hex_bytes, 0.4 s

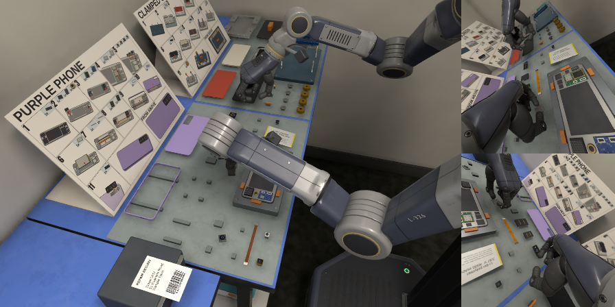R 56 568 785, 0 100 0, -96 0 -27, 9, tips 17 30 107, 18 65 108, 7 43 74, -10 40 66, -21 39 60. L -13 612 567, 0 100 -1, -1 -1 -100, 5, tips 18 -32 107, 18 -60 109, 7 -44 65, -10 -41 58, -21 -40 53. Base. Camera 636, -2 71 71, 100 3 0

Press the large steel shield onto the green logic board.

800800800800800800E668008008008008008008008008008008008008008008009D07AC7257FF7FB943FFF800800800800800800800800800800800800800800800800800800
